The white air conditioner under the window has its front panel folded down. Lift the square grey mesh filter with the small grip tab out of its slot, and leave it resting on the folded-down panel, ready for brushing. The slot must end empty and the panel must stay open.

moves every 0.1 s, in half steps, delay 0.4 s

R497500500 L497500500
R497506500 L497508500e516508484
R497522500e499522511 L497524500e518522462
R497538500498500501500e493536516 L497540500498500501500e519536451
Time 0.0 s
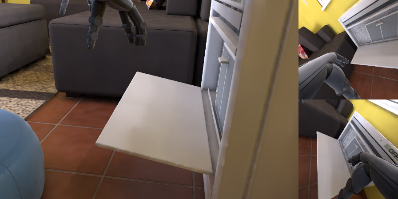C524 R482532402500600500580500560096t517487622i529606624m506607625r482607621e422494320 L444523484500600500420500440096t517513622i529394623m506393625r482393621e350506469

R496546501e494540515 L497546500e519540451
R498544501e495538512 L498544501e520538452
R500534500e496536511 L500534500502500499500e521536454
R498518501502500499500e499530511 L498518501e524526457
Re502516509 L498504501502500499500e521510469
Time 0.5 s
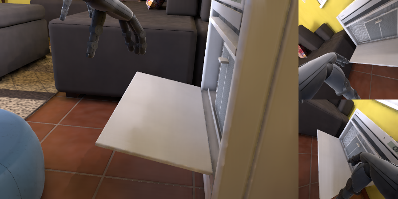C524 R482539402499600500580501560096t517487622i529606624m506607625r482607621e420498322 L443530483499600499420499440096t517513622i529394623m506393625r482393621e351510462

Le515500487
hold
hold
hold
R508500509491492495500t500501500i500499500r500497500
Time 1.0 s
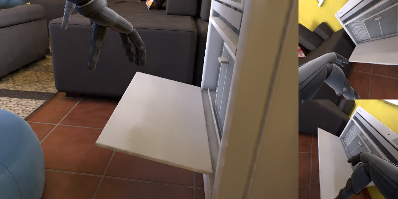C524 R482545402499600500580500560096t517487622i529606623m506607625r482607621e417505324 L444535484500600500420500440096t517513622i529394623m506393625r482393621e353517451

R518502519481482493500t500507502i500496501m500498500r501494500
R526504525471472490500t500501501i500499501r500498500
R533506530464464488500t500505501i499495501m500493500r500495500
R541506536457458486500t500507501i499493501m500490500r500495500
R544508541454454486500t500508501i499492500m500488500r501493500
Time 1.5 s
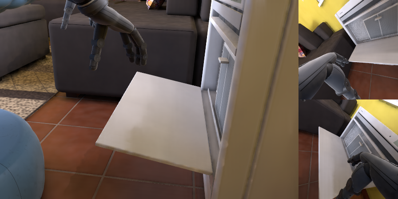C524 R484545403502600495577501564096t517488622i529605624m506607625r482605621e418506325 L444536484500600500420500440096t517513622i529394623m506393625r482393621e353517450

R549508543454454486500t500509500i499494498m500495500
R550510544456454484500i500496498m500495500r501494500
R552510548456454484500i499494499m500495500r501490500
R555510548454454486500t500505499m500492500r501494500
R558512548454454486500t500509500i500495500r500495500
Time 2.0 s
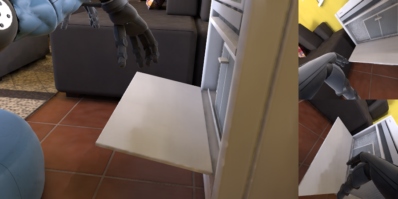C524 R495547412522590463550522584080t517497624i528594626m506594625r483596621e444513337 L444536484500600500420500440096t517513622i529394623m506393625r482393621e353517450

R558512548456454484500t500507500i499493500m500493500r501493500
R557512547456454484500t500509500i500495500r501489500
R558512545456454484500t500503500i500495500m500495500r500495500
R559512542456454484500t500503500i500495500m500495500r500496500
R557512541456454484500t500503500m500495500r500498500
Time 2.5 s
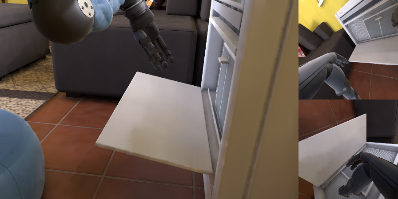C524 R512549424555563445518555581061t517508624i527586625m506586625r484587621e466512356 L444536484500600500420500440096t517513622i529394623m506393625r482393621e353517450

R554512541456454487500t500499500i500499500m500499500
R552512538456454487500t500509499i500495499m500497499
R550510532456454484500t500501500i500499500m500499500
R547508529456454484500t500505499i500497500m500498500
R541506528459458488500t500498500i500502500m500500501
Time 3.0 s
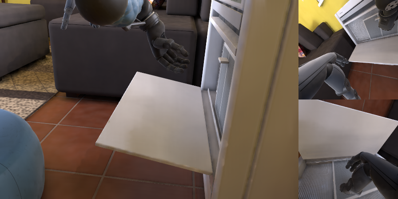C524 R530552437584530455499585553047t517515624i526578625m506578625r485578621e479506372 L444536484500600500420500440096t517513622i529394623m506393625r482393621e353517450

R536506522464462488500i500501500
R528504515472470492500
R520502512479480494500
R509500508489488496500
hold
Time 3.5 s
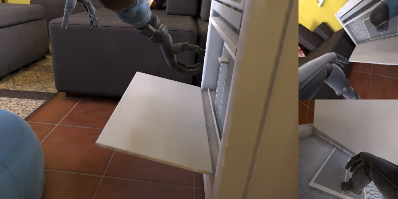C524 R544554447599504487497599513042t517518623i526576624m506577625r485577621e484500383 L444536484500600500420500440096t517513622i529394623m506393625r482393621e353517450

R499498498
hold
R500498500t500503500i500498500m500497499r500497500
R518498503501500502500m500498499r500496500
R539498504t500511498i500494499m500496499r501494500
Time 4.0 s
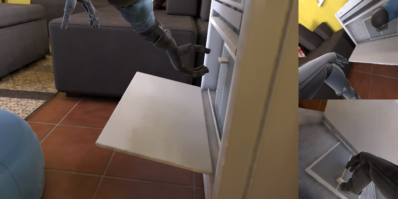C524 R548555449600499501501600500044t517517623i526577625m506577625r485577621e486498385 L444536484500600500420500440096t517513622i529394623m506393625r482393621e353517450

R551496502501500502500t500503500i500496500m500496500
R551496499t500505500i499494500m500493500r500494500
R540496498t500501501i499495501m500496501r500494500
R527496498m500496500r500494500
R512496498500500500500t500503500i500495500m500495500
Rt500504500
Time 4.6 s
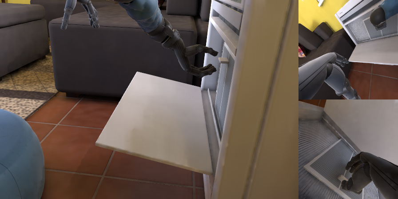C524 R556555450600500501500600500032t517524623i526572624m506573624r485572621e487496388 L444536484500600500420500440096t517513622i529394623m506393625r482393621e353517450

hold
R497496497t500505499i500496499r500495500
Rt500501500i500498500m500498500r500497500
Rt500503500i500496500m500495500r501494500
Ri500497500r501494500
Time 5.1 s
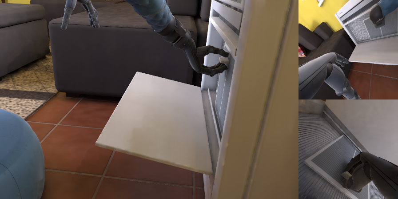C524 R563555450600500500500600501022t517527623i525565625m506565624r486565621e488494391 L444536484500600500420500440096t517513622i529394623m506393625r482393621e353517450

Rt500503500i500496500m500495500
Rt500504500i500496500m500495500r501494499
Ri500496500m500495500r500500499
Rt499504500i500495500m500495500
Rt500499500i500495500m500499500
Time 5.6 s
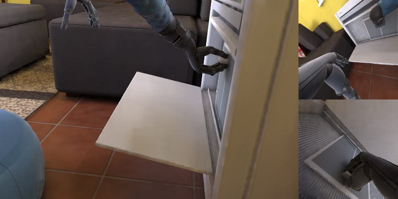C524 R563555450600501500499600501012t517531623i525560624m506560625r486558621e488494391 L444536484500600500420500440096t517513622i529394623m506393625r482393621e353517450

Rt500506498i500497498m500497498r500499500
Rt502520493i499491496m500494497r500498499
Rt504532486i499486492m500491495r500496499
Rt505533485i499483492m500490495
Ri499482492m500489495
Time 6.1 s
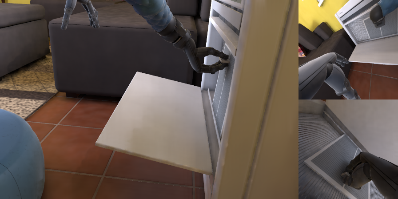C524 R563555450600501500499600501006t517533624i524555625m506555625r487557621e488494391 L444536484500600500420500440096t517513622i529394623m506393625r482393621e353517450

Rr500496498
R496496498
Rm500488494
R496494498
hold
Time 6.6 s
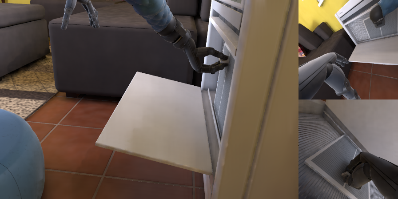C524 R563555450600501500499600500002t517537623i524555624m506555625r487556621e488494391 L444536484500600500420500440096t517513622i529394623m506393625r482393621e353517450

hold
hold
R496486498497500500500
R496476498493500501500
R496466498493500501500
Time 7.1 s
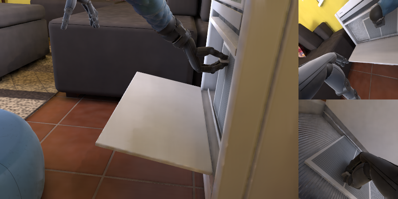C524 R563554450600501500499600500002t517536623i524555624m506555625r487555620e488494391 L444536484500600500420500440096t517513622i529394623m506393625r482393621e353517450

R492464499494500499500
R481470502497500500500
R468482503
R451490504
R438492507
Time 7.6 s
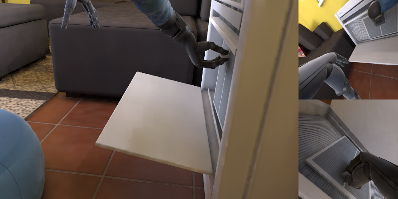C524 R563549450600501501499600496002t517537623i524555624m506555625r487555620e490493390 L444536484500600500420500440096t517513622i529394623m506393625r482393621e353517450

R435486507504504502500
R437476503508508506500
R442468499512514511500i498481491m500489494r500498499
R445464496516518516500
R449464495522524521500
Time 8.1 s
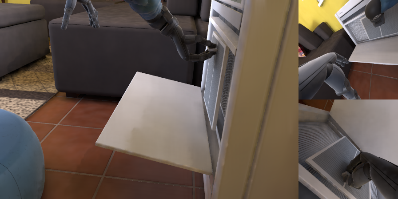C524 R551546452600502500498600496002t517537623i524555624m506555625r487555620e489495386 L444536484500600500420500440096t517513622i529394623m506393625r482393621e353517450

R454464491526528522500e500502497
R455470490528528524500
R459476488526528525500
R459482485526530525500
R462488485526530525500
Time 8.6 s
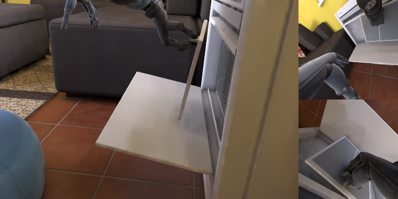C524 R536538450597518486484598513002t517537623i524555624m506555625r487555620e487498383 L444536484500600500420500440096t517513622i529394623m506393625r482393621e353517450

R466496484526528525500
R468502483528528524500
R469510479528528524500
R472516479526528525500
R475522479525528524500
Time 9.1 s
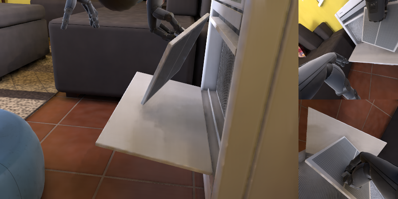C524 R525534446583547469468584543002t517537623i524555624m506555625r487555620e485500380 L444536484500600500420500440096t517513622i529394623m506393625r482393621e353517450

R477530478526528522500
R481536477528528524500
R485542476526528525500
R488548476526526525500
R492554475528526524500
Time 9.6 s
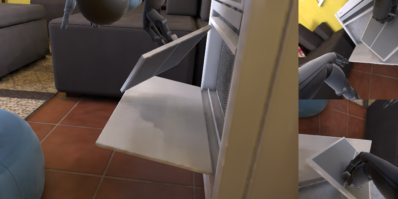C524 R516539440559573465466561571002t517537623i524555624m506555625r487555620e479506373 L444536484500600500420500440096t517513622i529394623m506393625r482393621e353517450

R495558475528528524500
R498562476526528525500
R502564477528528524500e466512484
R505564478528526524500e470510491
R503566479525524521500
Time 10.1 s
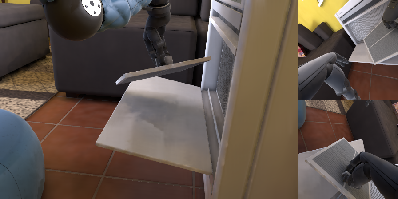C524 R512554434531592475476533591002t517537623i524555624m506555625r487555620e469511361 L444536484500600500420500440096t517513622i529394623m506393625r482393621e353517450

R505564481521522519500
R503560485518518516500
R504556489513512510500
R501550494507506505500
R500542500t506530485i498480490r500498500
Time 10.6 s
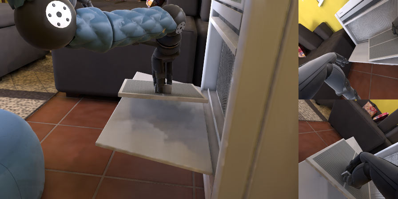C524 R513572429504600494496506600002t517537623i524555625m506555625r487555620e460514355 L444536484500600500420500440096t517513622i529394623m506393625r482393621e353517450

R498534501
R497524500
R497512500
R497502500r500497499
R497498500499500498500
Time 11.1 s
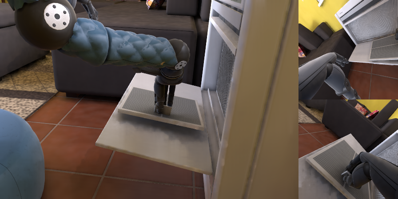C524 R513587427496600502504498600001t517537623i524555625m506555625r487555620e459515357 L444536484500600500420500440096t517513622i529394623m506393625r482393621e353517450

hold
hold
hold
R499500498
R497504500
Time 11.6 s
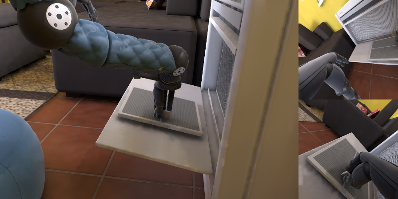C524 R513590427497600502504498600001t518537623i524555625m506555625r487554621e459515359 L444536484500600500420500440096t517513622i529394623m506393625r482393621e353517450

R497506500
R496506501
R496506501
R496506501
R497508500
R496508498
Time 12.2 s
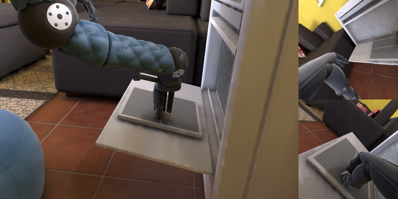C524 R513591427497600502504498600001t518537623i524555624m506555625r487554620e459515359 L444536484500600500420500440096t517513622i529394623m506393625r482393621e353517450

R497496500
hold
hold
hold
hold
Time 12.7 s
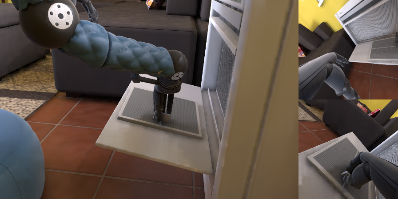C524 R513592427497600502504498600001t518537623i524555624m506554624r487554620e459515360 L444536484500600500420500440096t517513622i529394623m506393625r482393621e353517450

hold
Rt503522491i499486494m500492496
R499498498t501507498i500496498m500498499r500499500
Rt500499500i500501500m500501500r500501500
Rt500499500i500501500m500501500r500502500
Rt500499500i500501500m500502500r500503500
R497498500t500498500i500502500m500502500r500503500
Rt500494500i501507500m500508500r499508500
hold
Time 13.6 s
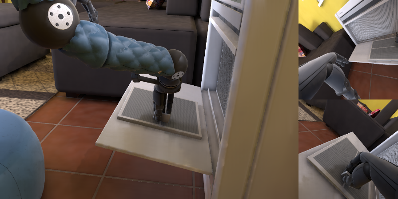C524 R513592427497600502504498600004t518535623i524556624m506555625r487554621e459515360 L444536484500600500420500440096t517513622i529394623m506393625r482393621e353517450

Rt499497500
hold
R497494500t499498500i500503500m500503500r500504501
R499484498t500492500i501508500m500509500r499509501
R500472497t500497500i500503500m500503500r500504500
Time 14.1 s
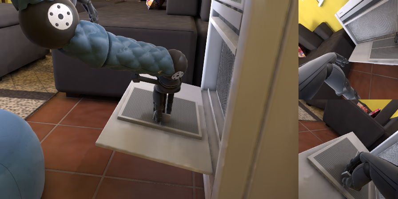C524 R513592427497600502504498600016t518530623i525563625m506562625r486562620e459515360 L444536484500600500420500440096t517513622i529394623m506393625r482393621e353517450

R497448500t500494500i501506500m500506500r499506500
R488428502t500498500i500502500m500502500r500502500
R478412502t500492500i501508500m500508500r499508500
R470404504t500488500i501511500m500511500r499511500
R460406505t500484500i501515500m500515500r499514500
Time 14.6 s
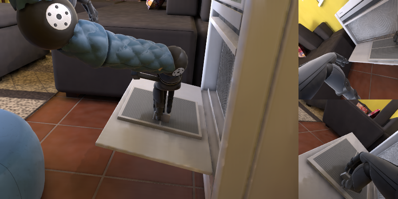C524 R513589427497600502504498600029t517524623i526570625m506570625r485570621e459515358 L444536484500600500420500440096t517513622i529394623m506393625r482393621e353517450

R453418505i501512500m500512500r499512500e484502490
R460440505t500493500e486502499
R473464505
R487484503
hold
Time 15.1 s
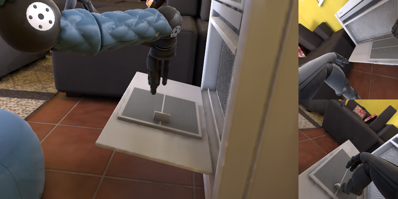C524 R507566428497600502504498600054t517512623i527582625m506582625r484582621e454515349 L444536484500600500420500440096t517513622i529394623m506393625r482393621e353517450

R498498501
hold
hold
hold
hold
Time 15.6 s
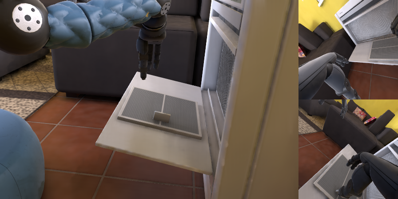C524 R501557429497600502504498600068t517505623i527589625m506589625r484589621e451515348 L444536484500600500420500440096t517513622i529394623m506393625r482393621e353517450

hold
hold
hold
hold
hold
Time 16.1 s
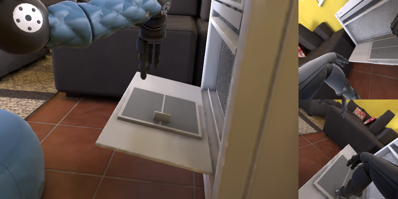C524 R501557429497600502504498600068t517505623i527589625m506589625r484589621e451515348 L444536484500600500420500440096t517513622i529394623m506393625r482393621e353517450

hold
hold
hold
hold
hold
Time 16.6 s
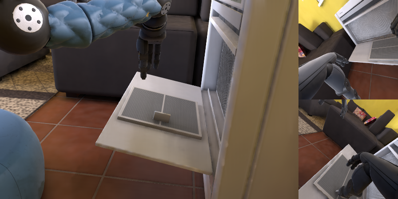C524 R501557429497600502504498600068t517505623i527589625m506589625r484589621e451515348 L444536484500600500420500440096t517513622i529394623m506393625r482393621e353517450

done
